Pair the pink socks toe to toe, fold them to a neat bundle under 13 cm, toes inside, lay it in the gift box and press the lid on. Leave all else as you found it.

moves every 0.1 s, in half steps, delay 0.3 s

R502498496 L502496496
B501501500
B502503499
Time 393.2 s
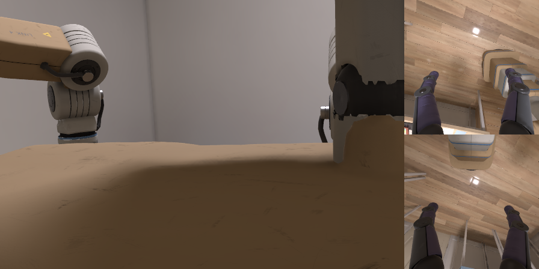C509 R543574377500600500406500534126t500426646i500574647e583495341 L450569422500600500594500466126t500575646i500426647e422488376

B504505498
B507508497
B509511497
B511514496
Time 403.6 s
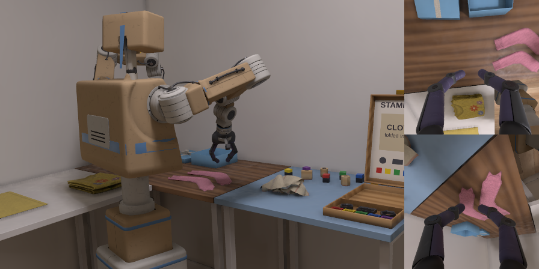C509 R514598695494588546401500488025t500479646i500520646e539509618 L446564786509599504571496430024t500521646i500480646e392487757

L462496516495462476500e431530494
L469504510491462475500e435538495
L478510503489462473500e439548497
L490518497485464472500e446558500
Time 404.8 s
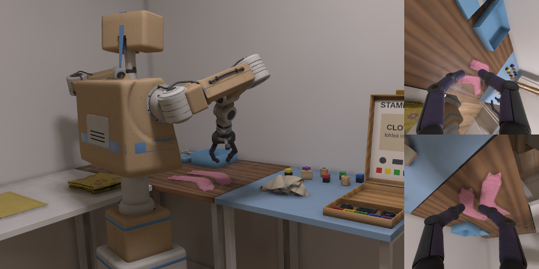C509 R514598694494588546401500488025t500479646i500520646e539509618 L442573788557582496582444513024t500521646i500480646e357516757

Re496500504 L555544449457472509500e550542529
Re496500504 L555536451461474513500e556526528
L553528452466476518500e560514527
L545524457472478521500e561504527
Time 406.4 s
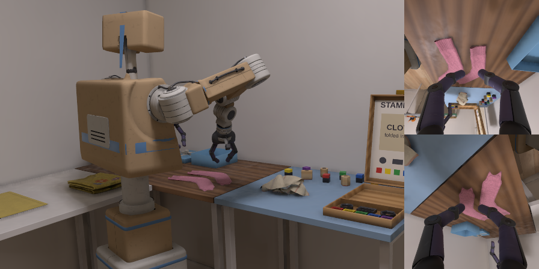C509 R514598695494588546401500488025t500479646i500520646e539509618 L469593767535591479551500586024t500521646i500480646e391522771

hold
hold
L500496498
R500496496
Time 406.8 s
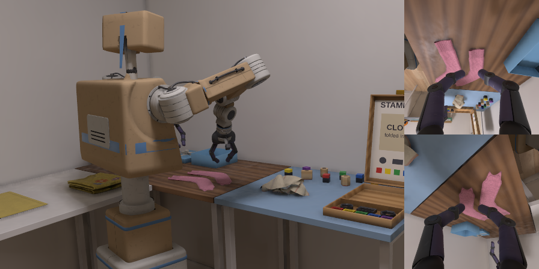C509 R514598695494588546401500488025t500479646i500520646e539509618 L469593768533593482548500588024t500521646i500480646e393520771

Re500506498 L500494496e502506500
Le504510500
Re500510496 L500496496500498500500e502516500
Re498512496 Le504518500
R500496498e497514494 Le504522500
Re497516494 Le506522499
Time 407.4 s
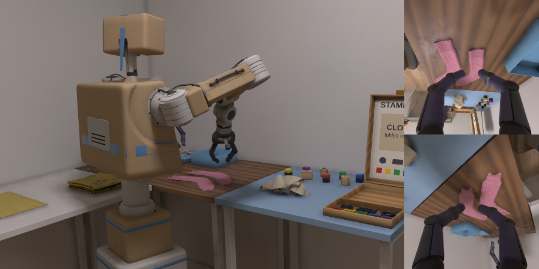C509 R514598694494588547401500488025t500479646i500520646e539510617 L469593768533593482548500588024t500521646i500480646e393521771

Re497516494 Le506524499
Re495516494 Le508524499
Re495516494 Le508524499
Re495518494 Le508522499
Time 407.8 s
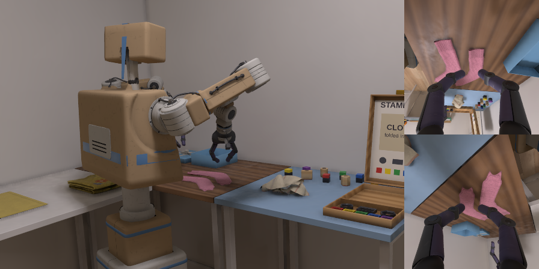C509 R515598694494588546401500488025t500479646i500520646e539512616 L469593768533593482547500588024t500521646i500480646e393525770

R500498498e495518494 Le508522499
Re498516496 L500498498e508518499
Re498514496 Le508514499
R500498496 L500498496
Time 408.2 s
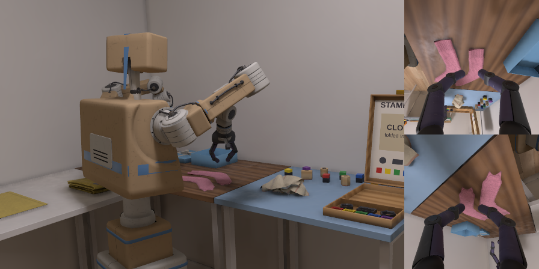C509 R514598694494588546401500488025t500479646i500520646e538516614 L469593768533593482547500588024t500521646i500480646e393531770

hold
hold
hold
hold
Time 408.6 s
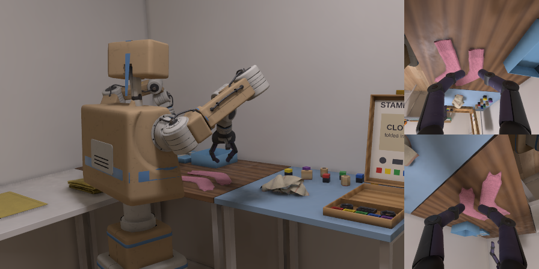C509 R515598694494588546401500488025t500479646i500520646e537518613 L469593768533593482547500588024t500521646i500480646e394534770

hold
R499512510 L507512495
R501528522502500500500 L517532494e516506502
R502544538 L529552493e525510503
R504558552504502500500 L539568489502500500500
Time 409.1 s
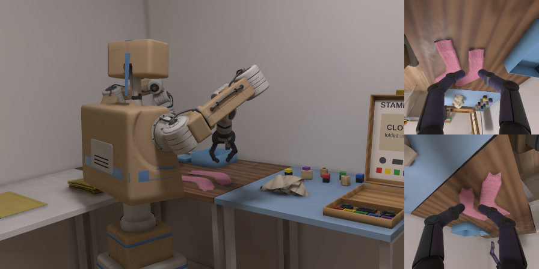C509 R514598695494588547401500488025t500479646i500520646e537518613 L469593768533593482547500588024t500521646i500480646e394534770

R505562558 L543576489
R504566556504502500500 L543578489
R502558550506500501500 L537570490
R501550540 L531560490502500498500
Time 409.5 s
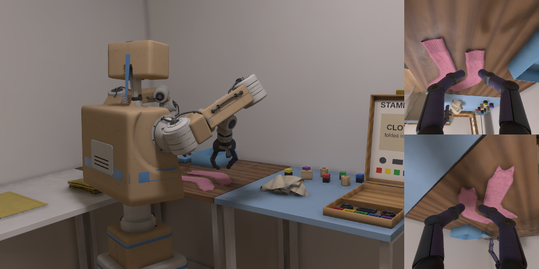C509 R515609704494588547401500488025t500479646i500520646e536525621 L476606766532593482548500588024t500521646i500480646e399536771

R501534524 L519540492
R499524510 L509526495
R500520502 L504522496
R500520498 L502520496
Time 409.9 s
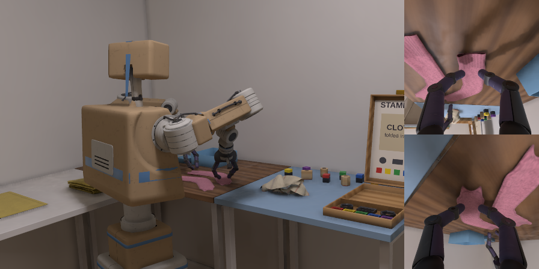C509 R516622715493587549401499488025t500479646i500520646e534537630 L484621765532593482548500588024t500521646i500480646e408542772

R500512498
L498504498
Lt500501501i500499501
hold
